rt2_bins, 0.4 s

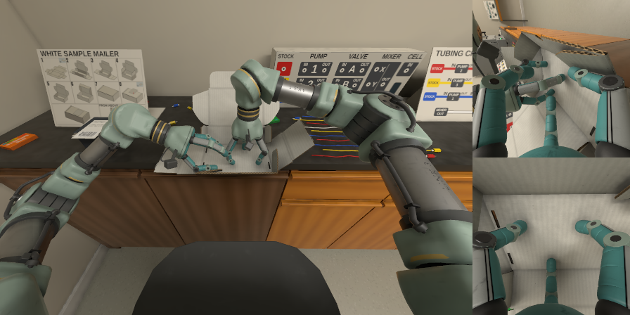R 498 -29 17, 0 1 -100, 50 87 1, 80, tips 0 -48 146, 41 24 146, -42 25 146. L 450 54 62, 0 -87 -50, -50 43 -75, 58, tips 0 37 147, 32 -19 147, -32 -19 147. Base. Head 0 43. Camera 104 1 379, 73 0 -68, 0 -100 0

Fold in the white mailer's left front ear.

0 128 128 128 128 128 128 75 128 128 128 128 128 128 128 128 128 141 165 146 128 128 128 148 128 129 128 128 128 128 128 128 128 128 128 128 128 128
